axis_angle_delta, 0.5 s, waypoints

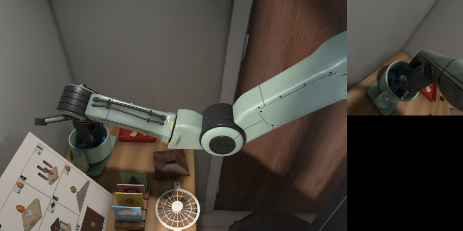R 762 -163 834, 3 1 -100, 21 -98 -1, 8, tips 20 37 149, 21 74 150, 8 53 78, -14 51 69. Base. Camera 468 411 1426, 3 -76 -65, -100 -4 0

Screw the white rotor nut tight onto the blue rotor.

position: 0.0 0.0 0.1; rotation: 0.13 0.39 -0.91 0.9; gripper: 1.3; thumb: 0.1 -0.4 0.0; index: 0.0 0.4 0.0; middle: 0.0 0.0 0.0; ring: 0.0 -0.1 0.0
base: 0.0 0.0 0.0
